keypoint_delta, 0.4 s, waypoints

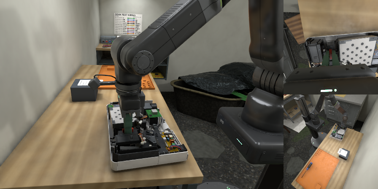R -27 303 422, 1 100 0, -22 0 98, 8. Camera 379, 2 41 91, 100 -5 0

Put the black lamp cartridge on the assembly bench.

R500493500498501507501501492
